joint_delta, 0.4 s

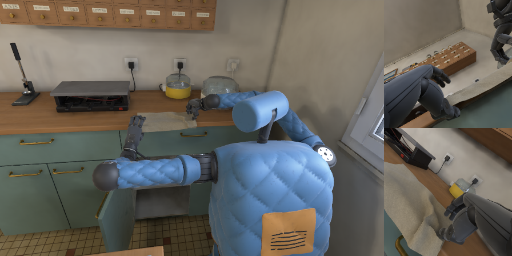R joints 139 -12 -90 82 60 -77 83, 602 213 905, 32 11 -94, 89 29 34, 30, tips 17 23 123, 26 70 125, 6 70 124, -15 70 121. L joints 75 112 -84 120 82 62 4, 541 477 883, 96 -26 -13, -12 4 -99, 63, tips 17 -7 124, 27 -86 125, 6 -87 125, -16 -87 121. Torso joints 71. Camera -451 408 1462, 84 -16 -51, -16 -99 5

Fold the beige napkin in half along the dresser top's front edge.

R498499497503496501504504t501495501i500500500m500500500r500500500 L500526504515498500512501t500500500i500499500m500500500r500500500
